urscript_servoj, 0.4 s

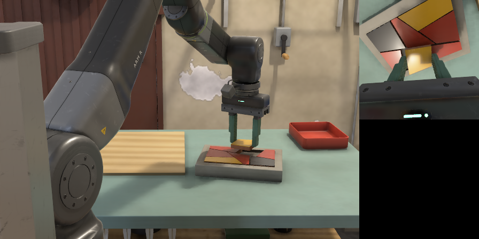R joints 27 55 60 0 65 5, 596 -344 66, 1 0 -100, 52 85 0, 49. Torso joints 481. Base. Camera -498 -186 436, 96 1 -28, 0 -100 -1
servoj([0.4665, 0.9626, 1.0433, -0.0013, 1.1263, 0.0837])
rq_move(141)
set_torso([0.481])
set_base([0.000, 0.000, 0.0000])

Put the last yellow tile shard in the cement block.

servoj([0.4872, 0.9916, 1.0168, -0.0028, 1.1226, 0.0805])
rq_move(154)
set_base([0.000, 0.000, -0.0001])
